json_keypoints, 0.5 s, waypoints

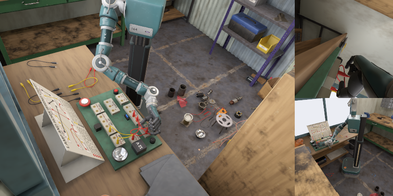R 584 184 847, 88 -39 -26, 42 91 6, 26, tips 16 19 106, 16 75 108, 7 43 74, -10 40 66, -21 39 60. Base. Camera 1211 182 1791, -67 -3 -74, -19 97 14
{"arm": {"points": [478.2, 230.6, 879.1, 574.5, 163.1, 846.1, 593.6, 204.6, 848.7], "thumb": [16.3, 18.5, 106.4], "index": [16.4, 75.3, 107.9], "middle": [6.6, 43.3, 74.0], "ring": [-10.3, 39.9, 66.4], "little": [-21.3, 39.5, 59.8]}, "base": [0.0, 0.0, 0.000]}

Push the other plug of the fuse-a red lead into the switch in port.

{"arm": {"points": [472.3, 229.0, 899.8, 569.8, 164.6, 863.8, 587.7, 207.5, 865.8], "thumb": [16.2, 18.2, 106.7], "index": [15.8, 76.1, 107.6], "middle": [6.6, 43.4, 74.2], "ring": [-10.4, 39.9, 66.5], "little": [-21.1, 39.5, 60.0]}}
